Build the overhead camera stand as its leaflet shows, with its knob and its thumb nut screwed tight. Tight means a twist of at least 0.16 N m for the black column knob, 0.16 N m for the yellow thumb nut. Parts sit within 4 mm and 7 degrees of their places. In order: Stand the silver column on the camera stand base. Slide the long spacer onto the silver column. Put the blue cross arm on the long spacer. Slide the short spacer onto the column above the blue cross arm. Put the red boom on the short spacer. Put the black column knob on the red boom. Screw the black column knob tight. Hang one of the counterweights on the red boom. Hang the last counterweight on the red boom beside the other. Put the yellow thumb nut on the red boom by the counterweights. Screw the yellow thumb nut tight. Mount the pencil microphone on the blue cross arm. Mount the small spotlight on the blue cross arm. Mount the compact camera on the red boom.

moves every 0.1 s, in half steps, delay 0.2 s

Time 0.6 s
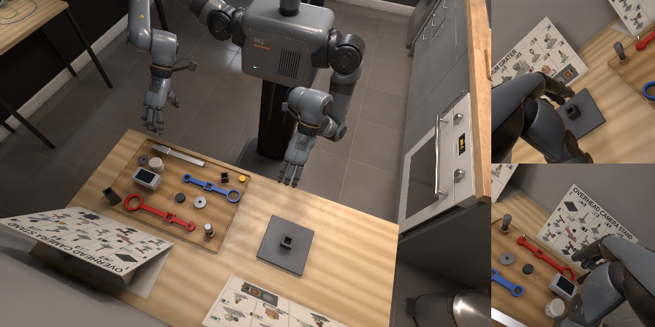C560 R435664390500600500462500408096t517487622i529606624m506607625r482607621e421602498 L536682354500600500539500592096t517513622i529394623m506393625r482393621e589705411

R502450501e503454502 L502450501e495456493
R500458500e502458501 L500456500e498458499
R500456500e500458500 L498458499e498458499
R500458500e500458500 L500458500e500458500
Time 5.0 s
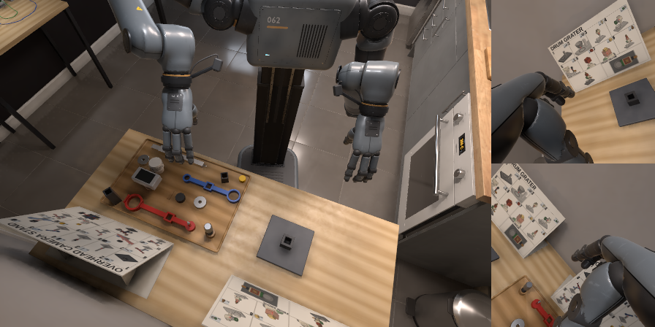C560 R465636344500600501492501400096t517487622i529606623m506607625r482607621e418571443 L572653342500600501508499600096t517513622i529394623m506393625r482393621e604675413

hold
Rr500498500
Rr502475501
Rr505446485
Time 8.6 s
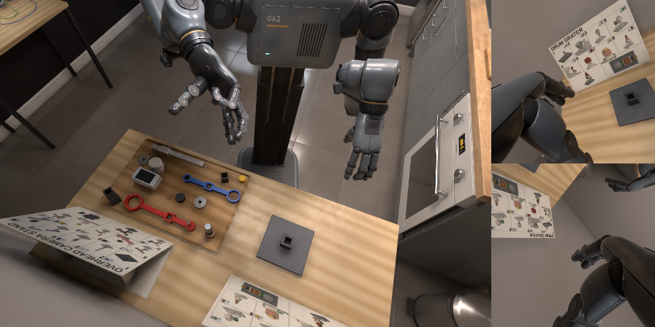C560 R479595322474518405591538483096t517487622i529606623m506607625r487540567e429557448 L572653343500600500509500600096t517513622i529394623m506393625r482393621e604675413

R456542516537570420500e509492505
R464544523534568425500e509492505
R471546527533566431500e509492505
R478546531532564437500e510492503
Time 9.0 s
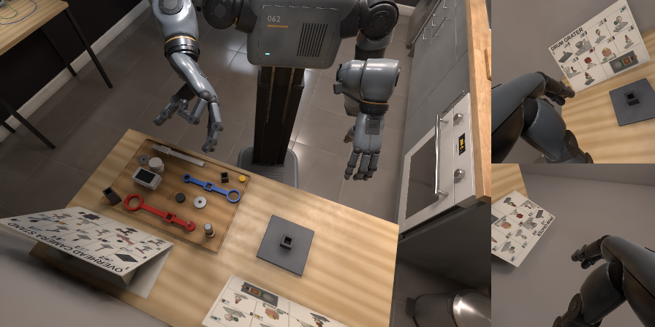C560 R468605327458566438579493439096t517487622i529606623m506607625r487540567e431555450 L572653343500600500509500600096t517513622i529394623m506393625r482393621e604675413

R483544534530560444500e509492505
R489540535527556449500e507492504
R493538535526552455500e507492504
R494534534524548463500e508494502
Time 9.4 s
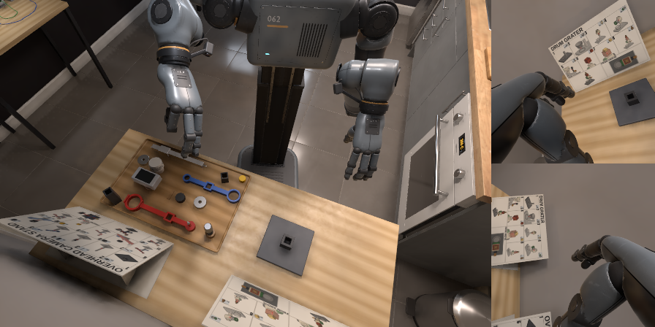C560 R464616335473592473538484409096t517487622i529606623m506607625r487540567e432554451 L572653343500600500509500600096t517513622i529394623m506393625r482393621e604675413

R496528530521542468500e506496501
R499522525517534475500e503496502
R501518522514528480500e503496502
R502514517511520485500e502498501
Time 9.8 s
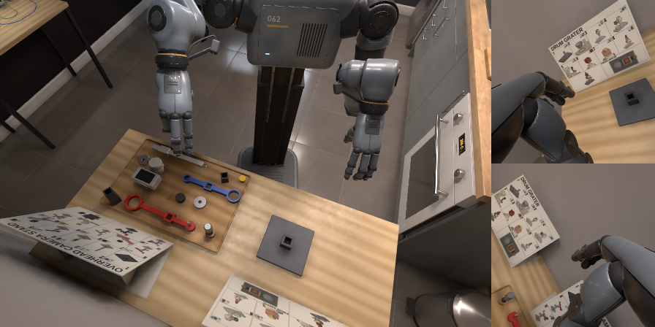C560 R464623342492600494504494400096t517487622i529606623m506607625r487540567e433553451 L572653343500600500509500600096t517513622i529394623m506393625r482393621e604675413

R500508512508512491500
R500504504503506495500
hold
R500500500
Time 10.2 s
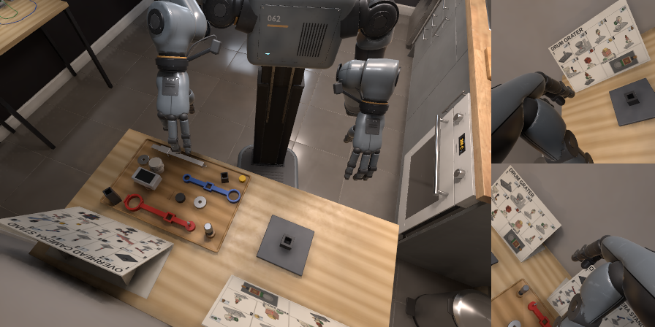C560 R465625345501600500492500400096t517487622i529606623m506607625r487540567e433553451 L572653343500600500509500600096t517513622i529394623m506393625r482393621e604675413

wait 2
R490502497501500503500 L505502499499502502500e484506512
R477508491500502504500e484512491 L512506495497506505500e464512526
R458520485501504505500e468530488 L523512492493510512500e431516543
R437532482500504507500e461538484 L533516487490516517500e408514551
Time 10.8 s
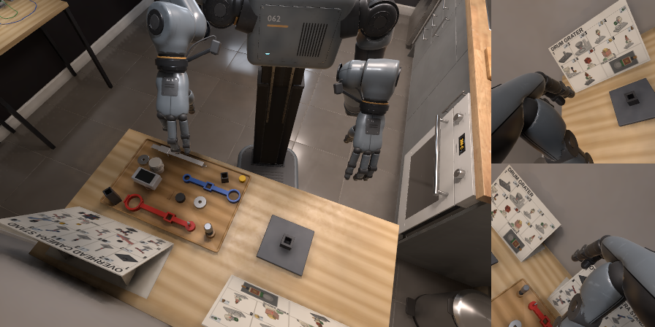C560 R463626345499600500492500400096t517487622i529606623m506607625r487540567e432554451 L573653342499600500510500600096t517513622i529394623m506393625r482393621e601676416

R420542482501504510500e471528486 L542522483490520522500e413504542
R414548481500506512500t500503501i500498501m500497500 L549528482487520523500e465500533
R416554486502506513500t500508502i499492501m500492500 L557530482487522523500e523506527
R419560492502506513500t500512502i499489501m500488500 L562528480486522524500e559506522
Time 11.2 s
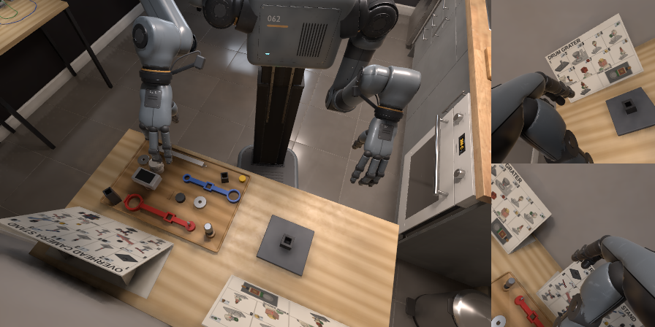C560 R448633341493600501489501401096t517487622i529606624m506607625r487540567e426560447 L580657339484599494522510597096t517513622i529394623m506393625r482393621e586678425

R421566501501506514500t500510501i499488500m500488500 L560526479485522526500e569502521
R422572508501506514500t500511500i499489500m500488500 L558526480488522525500e571498520
R424576516500506512500t500509500i499488500m500488500 L554526483488522525500e573492517
R429582524500506512500t500510500i499488500m500488500 L552528482485522526500e574490515
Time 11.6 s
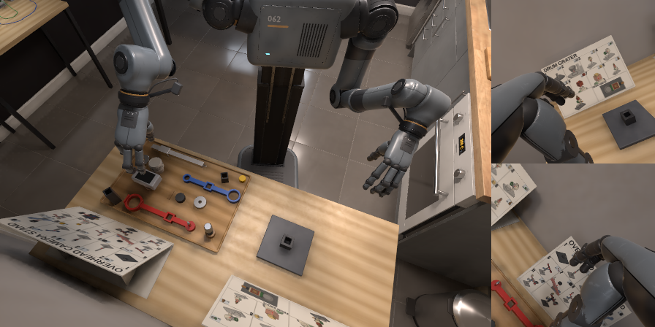C560 R428649340482598504484501401073t517501624i528590625m506591625r487540567e423564444 L594664334462592488537526589096t517513622i529394623m506393625r482393621e600678429

R442584533502506513500t500510500i499489500m500488500 L554528483487522527500e563488502
R454584540502506513500t500509500i499488500m500488500 L557528482487522527500e542488483
R467584546502506513500t500509500i500495500m500493500 L554528478487522527500
R474586550502506513500t500509500i499495500m500495500 L550530478488522525500
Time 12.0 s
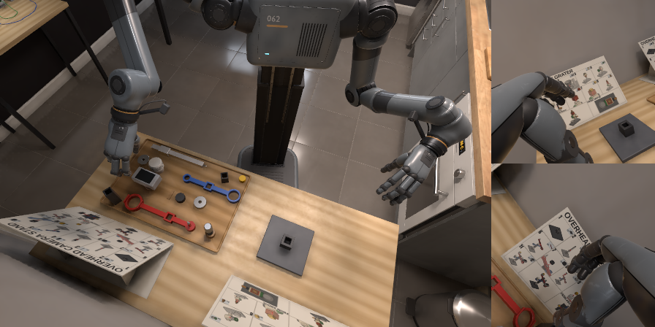C560 R415665346475597506480500402049t517512624i526577625m506578625r487540567e418571443 L603669331446583488544541580096t517513622i529394623m506393625r482393621e613676429

R480586555503506511500t500502499i500497499 L545526482488520521500
R486584561505506512500t501513497i499490498m500491498r500500498 L539522485490516517500
R500582564505506512500t500503500i500499500m500499500r500499500 L528514491493512512500
R514582568503506511500t500510499i500497500m500496499r500500499 L519508495495508509500
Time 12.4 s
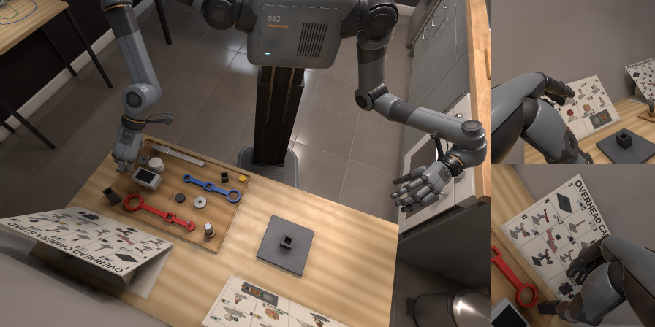C560 R409683357467594509475500403034t517520624i526570624m506571625r487540567e414580444 L614674327430571490547556568096t517513622i529394623m506393625r482393621e618673420

R522580570502506513500t499498501i500504501m500503501r500500501 L508504498
R528576572504506514500
R534574573505506512500
R540570574506506510500t500498500
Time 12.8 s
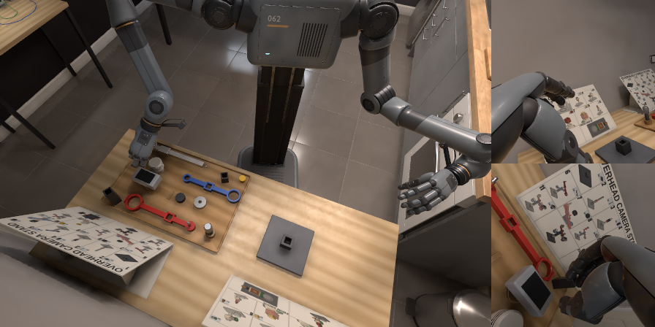C560 R413703374458590513470500405027t517526623i526569625m506569624r487540566e410594446 L617676326426566491547561564096t517513622i529394623m506393625r482393621e620672417

R546566573505504512500
R550562570503504511500
R544556560504506509500
R537548549503504506500
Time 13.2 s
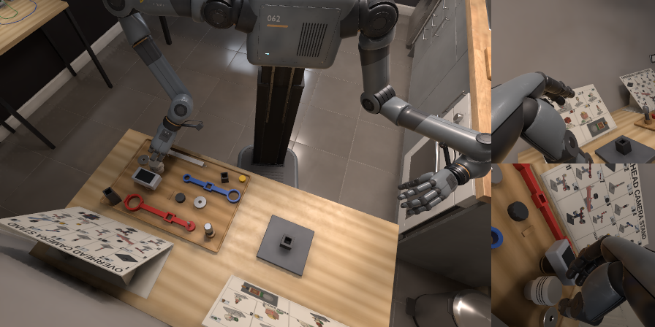C560 R421716388452586517467500406030t517524623i526570625m506570625r487540567e410612452 L617676326426567491547561564096t517513622i529394623m506393625r482393621e620672417

R524538530502502504500
R513528514
R505516503
R500508500
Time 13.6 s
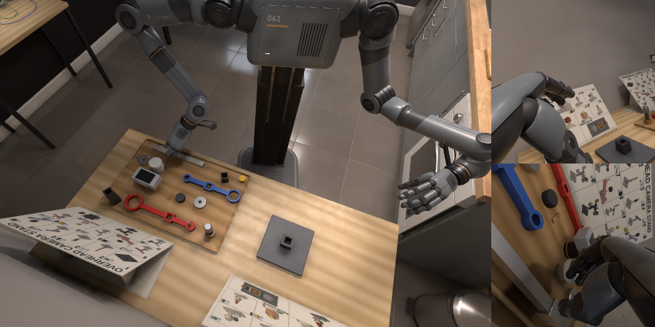C560 R428725398449583520464500407030t517524623i526570625m506570625r487540567e413623455 L617676326426567491547561564096t517513622i529394623m506393625r482393621e620672417

R500504500
hold
hold
hold
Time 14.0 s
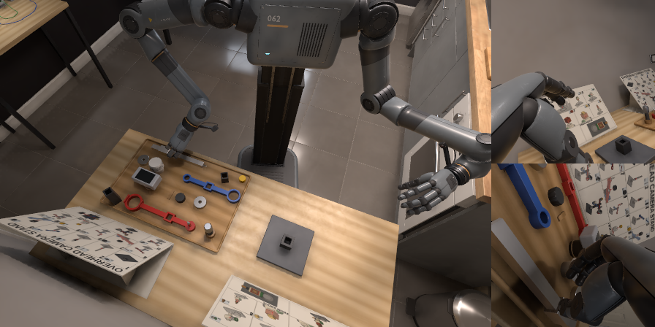C560 R428727398449583520464500407030t517524623i526570625m506570625r487540567e413624455 L617676326426567491547561564096t517513622i529394623m506393625r482393621e620672417

Re508512518
Re515522541
Re524530555
Re529532558
Re535536559
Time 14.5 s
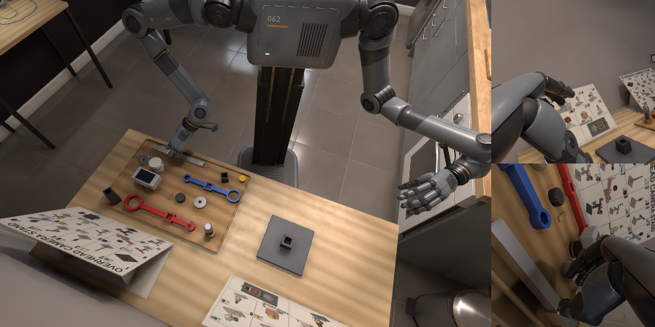C560 R428727398449583520464501407030t517524623i526570625m506570625r487540567e416628463 L617676326426567491547561564096t517513622i529394623m506393625r482393621e620672417

R500500500499500502500e541540561
Re548542560
Re556542560
Re562542557
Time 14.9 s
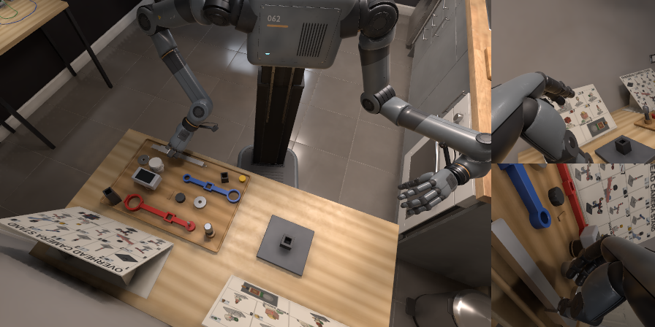C560 R428727398449583520464500407030t517524623i526570625m506570625r487540567e424636476 L617676326426567491547561564096t517513622i529394623m506393625r482393621e620672417

Re569544552
Re577544547
R500500500e578540541
Re553526524
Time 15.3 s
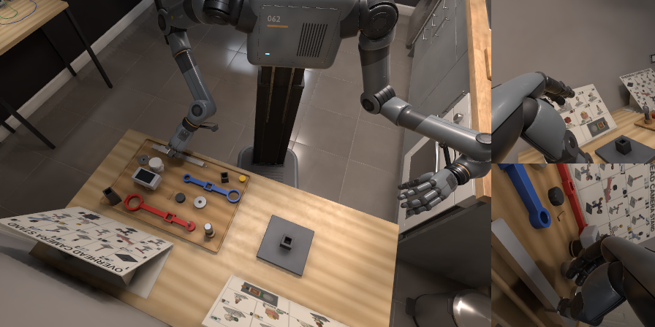C560 R428727398449583520464500407030t517524623i526570625m506570625r487540567e439646488 L617676326426567491547561564096t517513622i529394623m506393625r482393621e620672417

hold
hold
hold
R500508500
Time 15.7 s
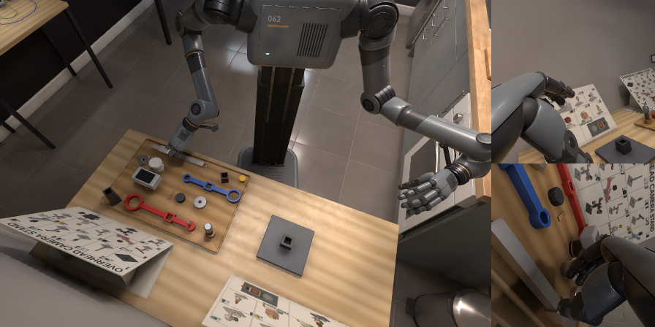C560 R428727398448583520464500407030t517524623i526570625m506570625r487540567e446649491 L617676326426567491547561564096t517513622i529394623m506393625r482393621e620672417

R499516502
R497530501
R496540500
R497540498
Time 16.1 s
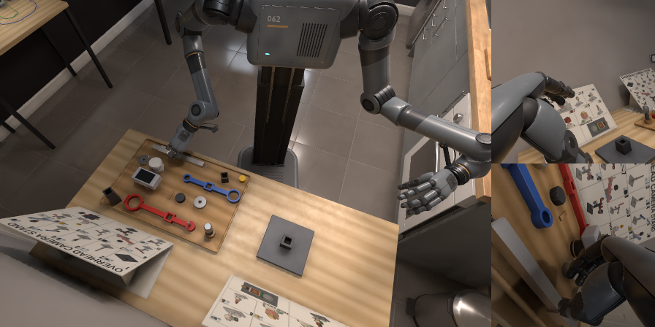C560 R428729398448583520464500407030t517524623i526570625m506570625r487540567e446650490 L617676326426567491547561564096t517513622i529394623m506393625r482393621e620672417

R498534499
R502524501
R502512501
hold
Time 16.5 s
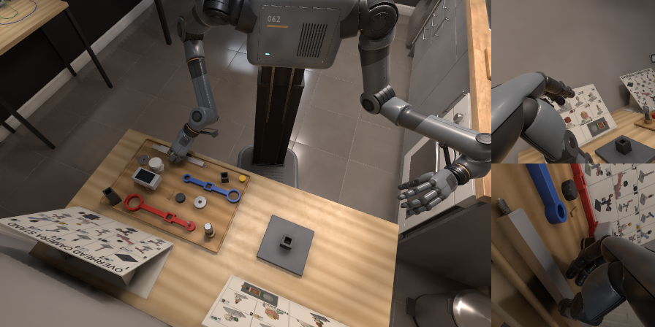C560 R427738398448583520464500407030t517524623i526570625m506570625r487540567e448653488 L617676326426567491547561564096t517513622i529394623m506393625r482393621e620672417

R500500500
Rt500502500i500497500m500497500
Rt500505500i500495500m500495500
Rm500495500
Rt500504500i500495500m500495500
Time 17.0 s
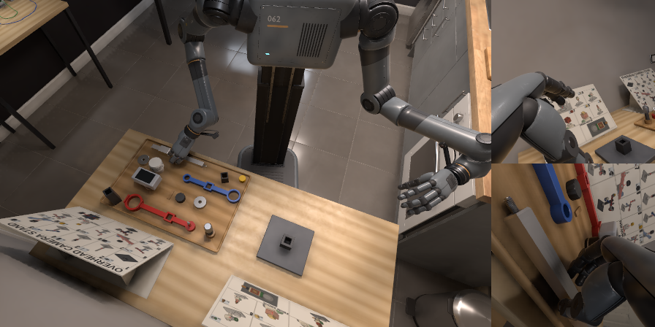C560 R427738398448583520464500407027t517525623i525569625m506568625r487540567e448654488 L617676326426567491547561564096t517513622i529394623m506393625r482393621e620672417

Rt500498500i500495500m500495500
Ri500495500m500495500
Ri499495500m500497500
Ri499494500m500501500
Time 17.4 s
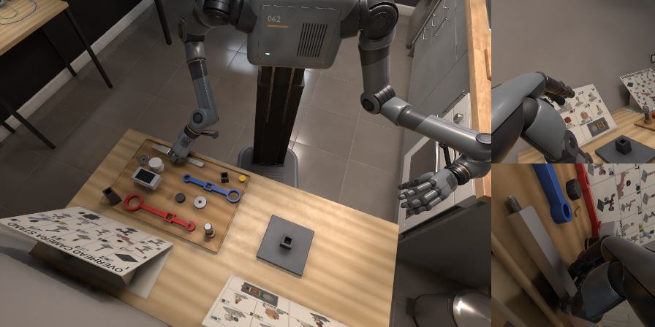C560 R427738398448583520464500407019t517526623i525562625m506562625r487540567e448654488 L617676326426567491547561564096t517513622i529394623m506393625r482393621e620672417

Rt500502500i500499500m500499500
Rt501512498i500495498m500494498r500500499
Rt502523494i499491496m500489495r500500497
Rt503529490i499486494m500487493
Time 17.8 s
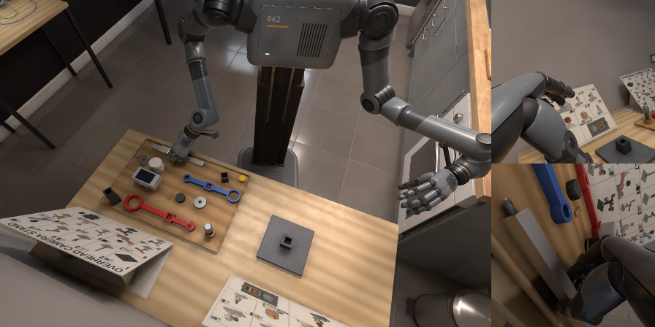C560 R427738398448583520464500407017t517526624i525559625m506560625r487540566e448654488 L617676326426567491547561564096t517513622i529394623m506393625r482393621e620672417

R498496499r500500497
R500492500t503528490i499485494m500486494r500500497
R499486502r500500497
R500474500r500500497
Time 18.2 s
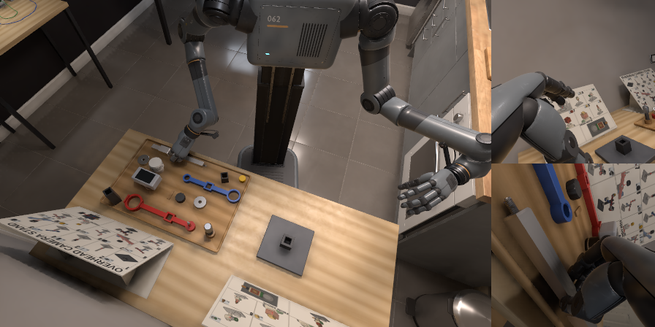C560 R427738398448583520464500407014t517528623i525559624m506559624r487540563e448653488 L617676326426567491547561564096t517513622i529394623m506393625r482393621e620672417

R501464498
R503466499r500501497
R500474500
R500486500
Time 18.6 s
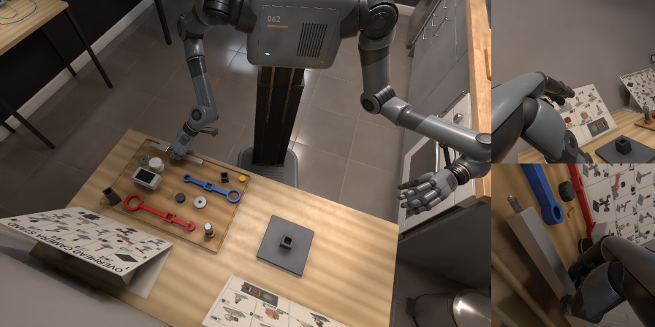C560 R427732398448583520464500407014t516528623i525559624m506559625r487540560e447651490 L617676326426567491547561564096t517513622i529394623m506393625r482393621e620672417

Rm500486493r500501499
hold
hold
R498490492498500499500
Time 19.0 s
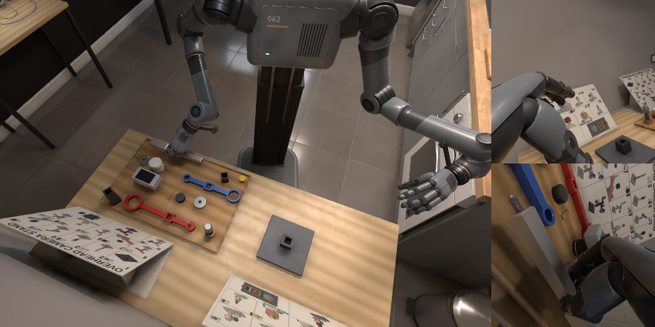C560 R427730398448583520464500407014t516528623i525559624m506559625r487542557e447650491 L617676326426567491547561564096t517513622i529394623m506393625r482393621e620672417

R495478481499500495500
R488458465495500488500e474488489
R482442451493500484500e465484484
R482430439493500480500e464486479
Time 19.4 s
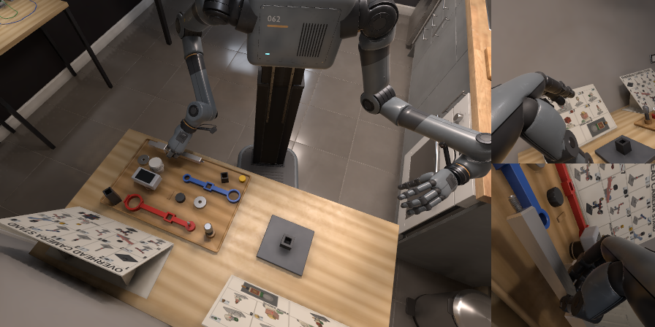C560 R425724392454587518464500407014t516528623i525559624m506559625r487542557e444649489 L617676326426567491547561564096t517513622i529394623m506393625r482393621e620672417

R482424432492500477500e463490472
R487424426490500478500e461494464
R494428423490500478500e461498455
R501432418490500478500
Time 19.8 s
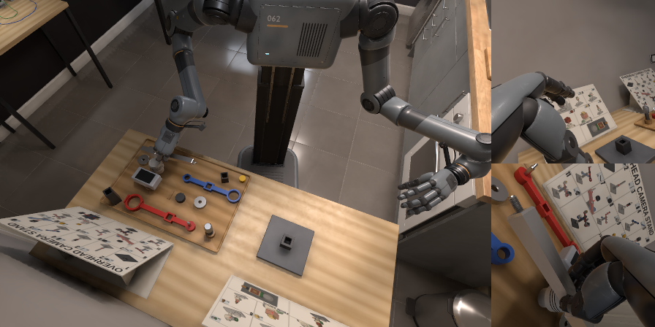C560 R423710379467594513464500407014t516528623i525559624m506559625r487542557e436647483 L617676326426567491547561564096t517513622i529394623m506393625r482393621e620672417

R508436414491500476500
R519442412491500476500
R528448412490500478500
R536456414490500478500
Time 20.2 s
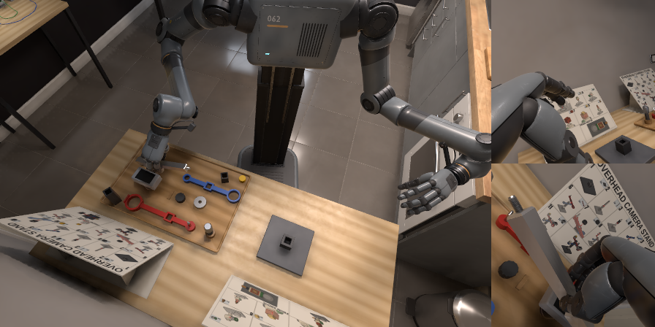C560 R426696358486599505464500407014t516528623i525559624m506559625r487542557e430649470 L617676326426567491547561564096t517513622i529394623m506393625r482393621e620672417

R539466416490500478500
R547474419490500478500
R558478420491502476500
R566480422491502476500
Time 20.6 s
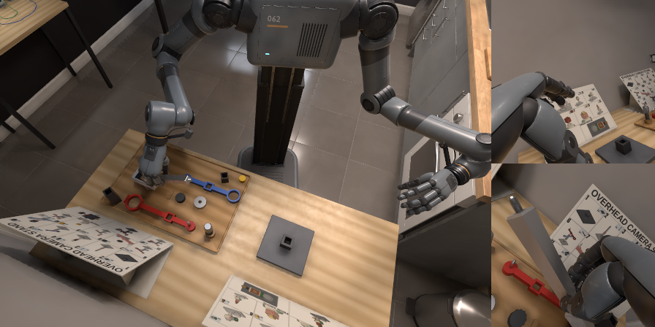C560 R435690341501600499464500407014t516528623i525559624m506559625r487542557e429655453 L617676326426567491547561564096t517513622i529394623m506393625r482393621e620672417

R569484424490500478500e517520431
R573490426490500478500
R574496432490500478500
R578500437488500477500
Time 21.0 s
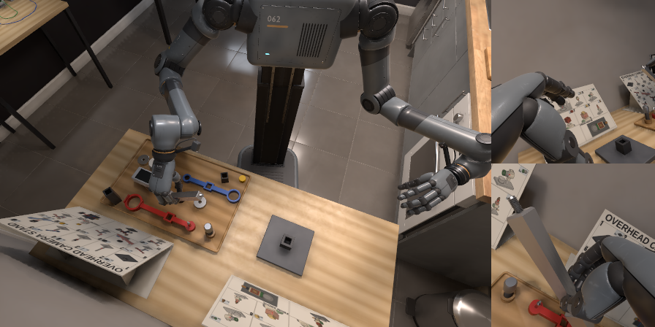C560 R453687322521597492463500407014t516528623i525559624m506559625r487542557e433660438 L617676326426567491547561564096t517513622i529394623m506393625r482393621e620672417

R582502441488500477500t504528490i499486495r500501499
R587506446491500476500
R591510454491500476500
R595514460490500478500
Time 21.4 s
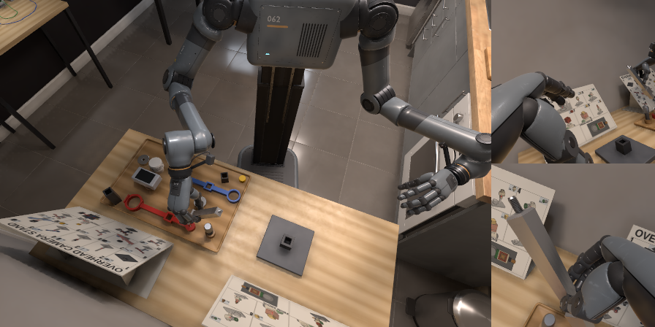C560 R469687311536592486463500407014t516528623i525559625m506559625r486543556e443665427 L617676326426567491547561564096t517513622i529394623m506393625r482393621e620672417

R594514464488502477500
R595514472488502477500
R598512478490500478500
R599512488491500476500
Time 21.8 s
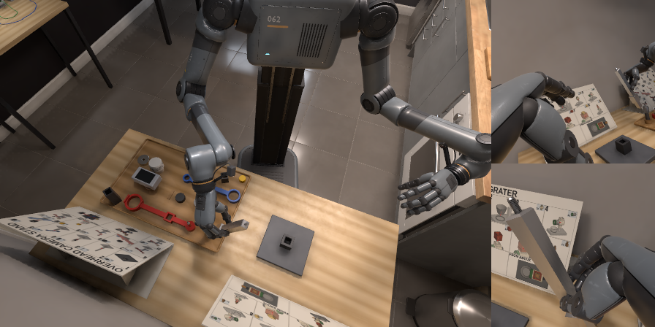C560 R491690302551583479463500407014t516528623i525559625m506559625r486543556e455670422 L617676326426567491547560564096t517513622i529394623m506393625r482393621e620672417

R600514495491500476500
R600514502490502478500e553516512
R602510508488502477500e533510510
R597508517490500478500e517506510
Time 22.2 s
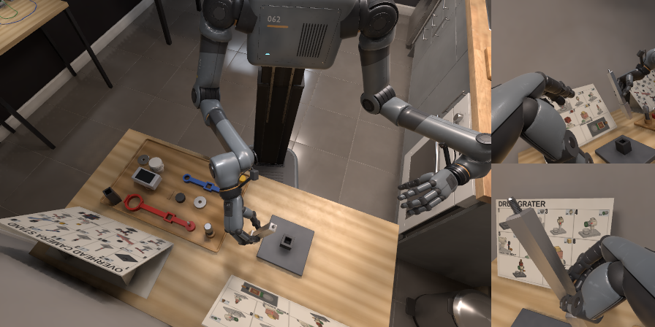C560 R514693300565572474463500407014t516528623i525559625m506559625r486543556e467674422 L617676326426567491547561564096t517513622i529394623m506393625r482393621e620672417

R589510521491500479500e518506513
R570512519492500482500e516506512
R548516516495500488500e508504509
R525518510497500494500e501500503
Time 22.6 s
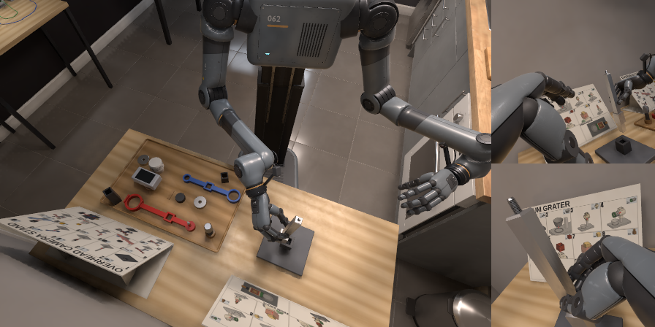C560 R533695304575559469462499407014t516528623i525559625m506559625r486543556e471676424 L617676326426567491547561564096t517513622i529394623m506393625r482393621e620672417

R507518504e496498500
R497514501e490498497
R498506499e490498494
R500502500t505529489
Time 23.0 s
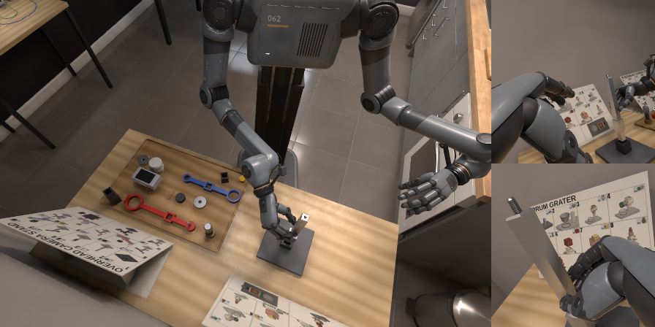C560 R536699305576556468462499407014t516528623i525559625m506559625r486543556e471676424 L617676326426567491547561564096t517513622i529394623m506393625r482393621e620672417

hold
hold
hold
hold
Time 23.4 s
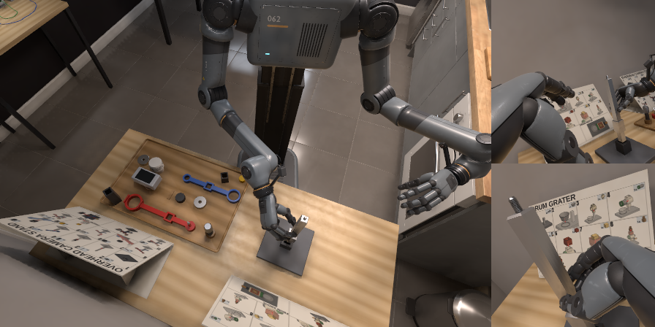C560 R536699305576557468462499407014t517528623i525559625m506559625r486543556e470675424 L617676326426567491547561564096t517513622i529394623m506393625r482393621e620672417

R497500501499502497500
R496500502497504498500
R495502504497504498500e505504512
R495504504497504498500e499502506
R496508502e498500503
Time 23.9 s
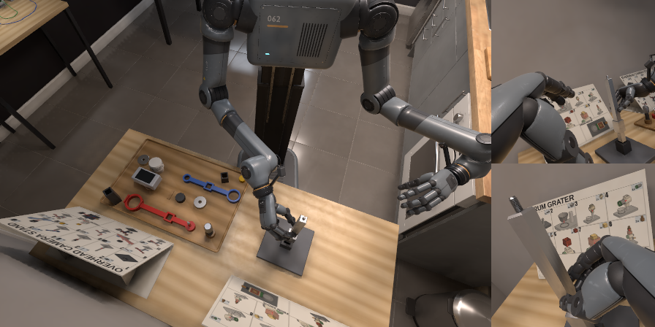C560 R536699305576555466460498408014t517528623i525559625m506559625r486543556e471676426 L617676326426567491547561564096t517513622i529394623m506393625r482393621e620672417

R499512502e501500503
R499516502e505500503
R502526501e510502503
R502532501e514504504
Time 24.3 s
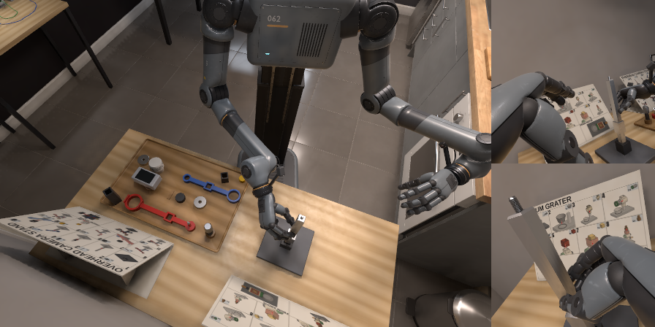C560 R535702305576554465459497409014t517528623i525559625m506559625r486543556e472676427 L617676326426567491547561564096t517513622i529394623m506393625r482393621e620672417

R502530501e514504504
R499524502e511502502
R499514502e506500501
R499510502e504500500
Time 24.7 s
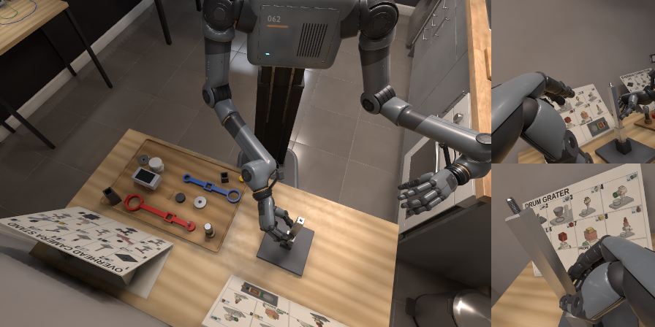C560 R536708305576554465460497409014t517528623i525559625m506559625r486543556e474677427 L617676326426567491547561564096t517513622i529394623m506393625r482393621e620672417

R500502500e503500499
hold
hold
Rt502515496i499493498m500492497
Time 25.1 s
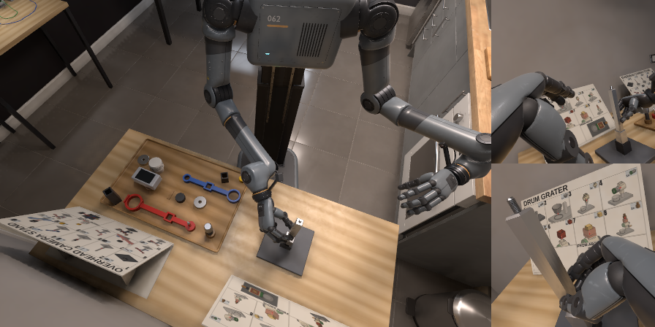C560 R536710306576554465459497409014t517528623i525559625m506559625r486543556e475677427 L617676326426567491547561564096t517513622i529394623m506393625r482393621e620672417

Rt501500500i500499500m500499500
Rt500499500i500501500m500501500
Rt500499500i500502500m500502500
Rt500499500i500502500m500502500
Rt500498500i500503500m500502500
Rt500495499i501508499m500508499r500499504
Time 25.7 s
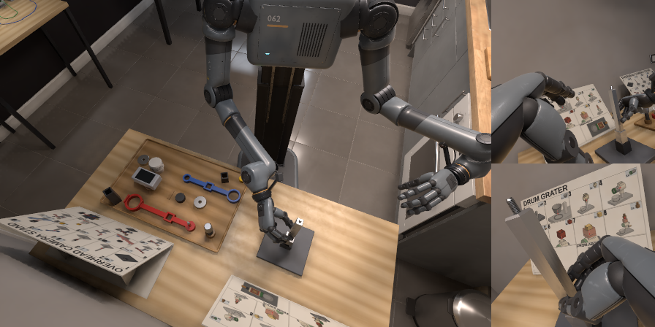C560 R536710306576554465459497409019t517526624i525561625m506561625r486543556e475677427 L617676326426567491547561564096t517513622i529394623m506393625r482393621e620672417

Rt500497499i501507499r500497506
Rt500501500m500505500r500497507
Ri500501500r500499505
R497498501t500496500i501506500m500507500r500500504
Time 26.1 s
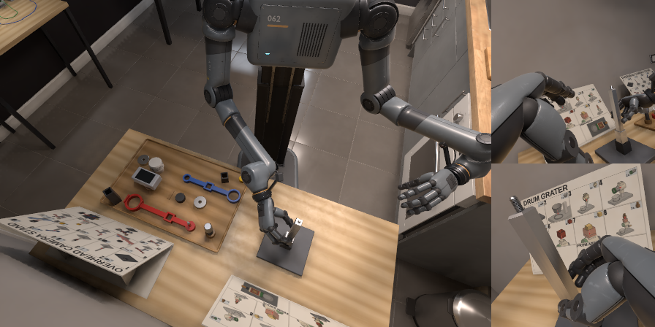C560 R536710306576554465459497409029t517523623i526569624m506569624r487540562e475677427 L617676326426567491547561564096t517513622i529394623m506393625r482393621e620672417

R494494503t500494500i501507500m500507500
R484486507t500494500r500500502
R474476513
R469472517
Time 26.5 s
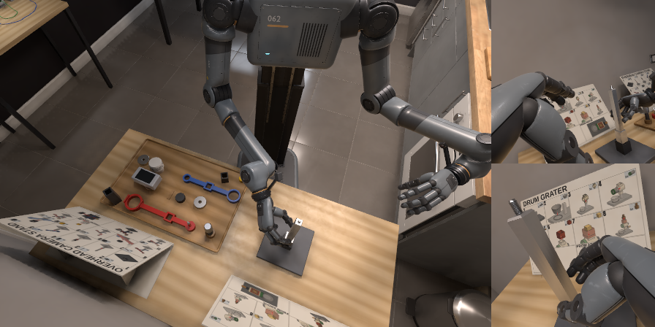C560 R534708306576554465459497409040t517519623i526575624m506575625r487540566e473677428 L617676326426567491547561564096t517513622i529394623m506393625r482393621e620672417

R469470517
R474472513
R482480508
R489490503
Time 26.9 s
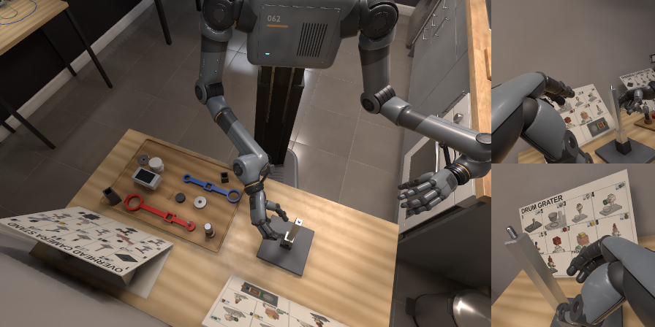C560 R527701310576554464459497409042t517518623i526576624m506576625r487540567e465676431 L617676326426567491547561564096t517513622i529394623m506393625r482393621e620672417

hold
hold
hold
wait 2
L500502500
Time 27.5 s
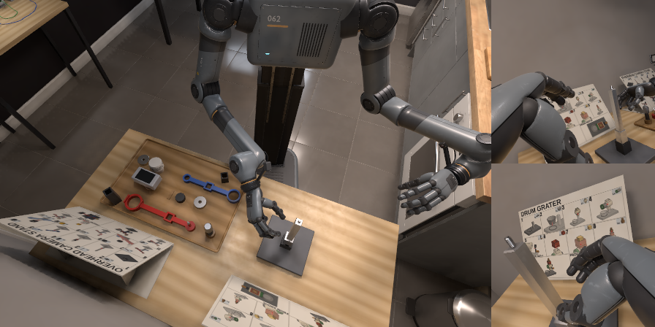C560 R526701310576554465459497409042t517518623i526576624m506576625r487540567e463675431 L617676326426567491547561564096t517513622i529394623m506393625r482393621e620672417

Re494504499 L500506500e498508499
Re490510497 L500512500e498514499
R500498500e490516497 L500516500e500518500
Re490518497 L500520500e500522500
Re489522496 L500524500e500526500
